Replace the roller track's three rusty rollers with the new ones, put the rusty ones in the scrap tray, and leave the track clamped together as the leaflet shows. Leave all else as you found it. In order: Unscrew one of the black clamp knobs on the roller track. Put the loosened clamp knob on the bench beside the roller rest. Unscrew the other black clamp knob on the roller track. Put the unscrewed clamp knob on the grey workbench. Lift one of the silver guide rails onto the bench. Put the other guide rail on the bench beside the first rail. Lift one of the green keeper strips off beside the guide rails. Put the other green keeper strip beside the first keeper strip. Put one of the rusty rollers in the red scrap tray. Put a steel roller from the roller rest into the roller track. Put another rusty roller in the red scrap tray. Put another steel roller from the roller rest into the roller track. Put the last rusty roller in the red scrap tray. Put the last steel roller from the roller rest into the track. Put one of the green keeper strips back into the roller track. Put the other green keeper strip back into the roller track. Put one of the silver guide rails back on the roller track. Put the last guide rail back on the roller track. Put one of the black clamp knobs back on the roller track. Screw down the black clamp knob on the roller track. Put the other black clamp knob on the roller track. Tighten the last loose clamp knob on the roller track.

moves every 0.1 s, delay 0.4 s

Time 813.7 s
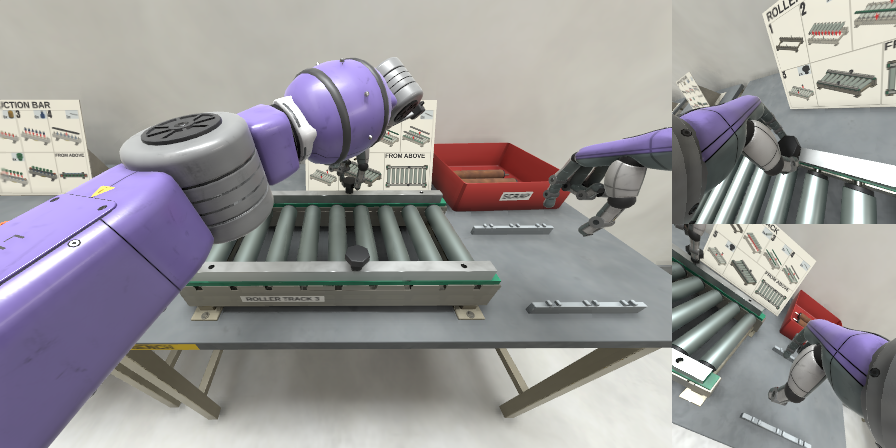C538 R590550321500600500499500600036t515512624i515582626m507544574r490541566e626526235 L508563371500600500565500424021t517479624i515430625m506456570r490458561e472523297 E500539

Lt494482497i505516496
Lt495481498i504517496
Lt497481498i502517496
Li500517496
Lt495498500i504503500
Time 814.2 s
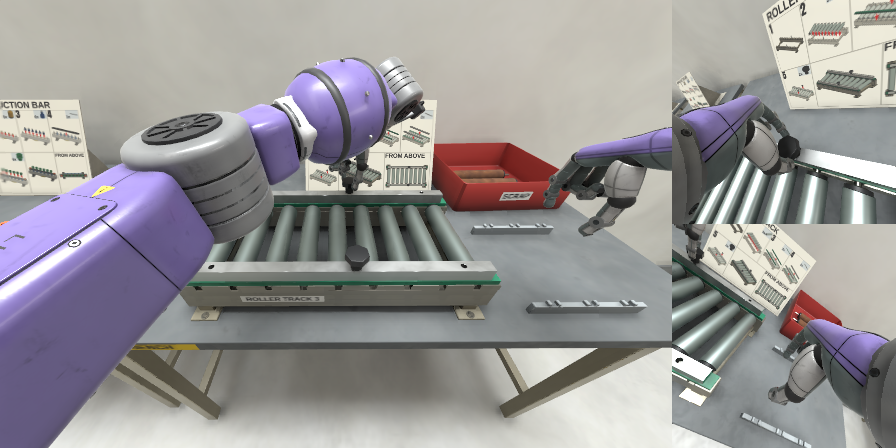C539 R587553318500600500500500600036t515512624i515582626m507544574r490541566e622528231 L505566369500600500564500423020t509478624i522431626m506456570r490458561e469526294 E500539

Lt495502500i505500500
Lt496503500i503498500
Lt502506500i497495500
Lt511508500i488492500
Lt519508500i482492500
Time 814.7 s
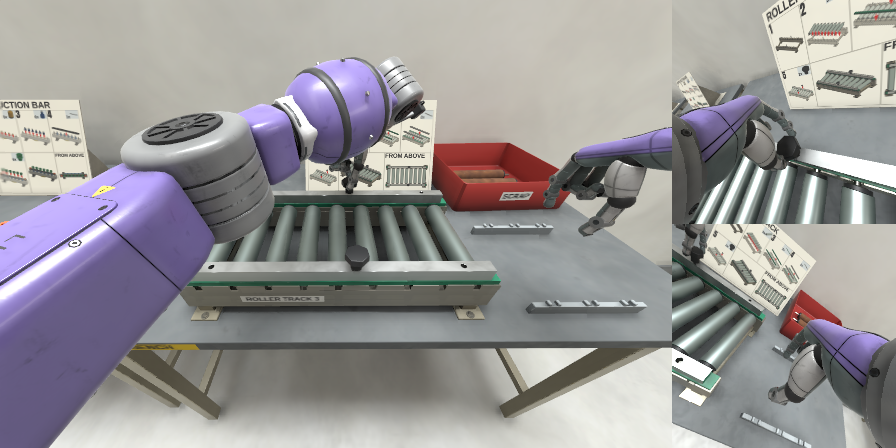C539 R587553318500600500500500600036t515512624i515582626m507544574r490541566e622528231 L505565369500600500564500423012t498472624i533435626m506456570r490458561e469526294 E500539

Lt518506500i483495500
Lt512499499i491502499
Lt505490499i497510499
Lt501484498i501516498
Lt497485498i502515498
